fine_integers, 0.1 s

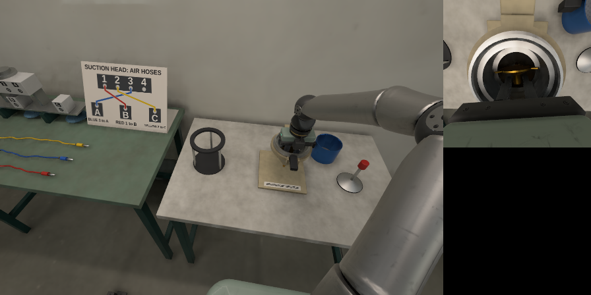R 580 -13 899, 4 0 -100, 11 -99 0, 24. Base. Camera 12 163 1506, 68 11 -73, 16 -99 0
58005,-1258,89900,-31354,-1665,-592,2437,0,0,0

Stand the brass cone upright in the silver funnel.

58005,-1257,89000,-31358,-1665,-591,2437,-11,2,-4
